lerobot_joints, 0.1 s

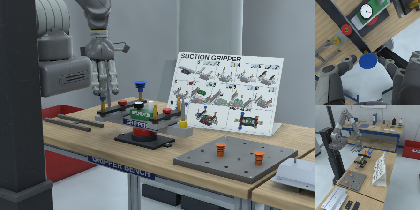R joints -77 38 -66 137 37 49 92, 384 85 184, -6 -9 -99, -67 -73 10, 61, tips 0 -43 176, 30 122 159, 0 41 178, -30 125 157. Torso joints 940. Base. Camera -924 -1084 555, 79 57 -24, 58 -81 -1
{"j1.pos": -76.8, "j2.pos": 38.4, "j3.pos": -66.1, "j4.pos": 137.4, "j5.pos": 36.9, "j6.pos": 48.8, "j7.pos": 92.0, "grip.pos": 40, "thumb_x.pos": 0.0, "thumb_y.pos": -42.9, "thumb_z.pos": 175.8, "index_x.pos": 30.3, "index_y.pos": 122.3, "index_z.pos": 159.2, "middle_x.pos": 0.0, "middle_y.pos": 41.0, "middle_z.pos": 178.3, "ring_x.pos": -30.3, "ring_y.pos": 124.6, "ring_z.pos": 157.0, "t1.pos": 940.3, "forward.pos": 0.0, "left.pos": 0.0, "turn_left.pos": 0.0}

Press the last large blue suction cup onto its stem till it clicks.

{"j1.pos": -80.5, "j2.pos": 36.1, "j3.pos": -70.9, "j4.pos": 137.7, "j5.pos": 32.2, "j6.pos": 51.1, "j7.pos": 93.7, "grip.pos": 40, "thumb_x.pos": 0.0, "thumb_y.pos": -42.7, "thumb_z.pos": 176.0, "index_x.pos": 30.3, "index_y.pos": 125.3, "index_z.pos": 156.3, "middle_x.pos": 0.0, "middle_y.pos": 41.6, "middle_z.pos": 178.3, "ring_x.pos": -30.3, "ring_y.pos": 125.3, "ring_z.pos": 156.9, "t1.pos": 940.4, "forward.pos": 0.0, "left.pos": 0.0, "turn_left.pos": 0.0}
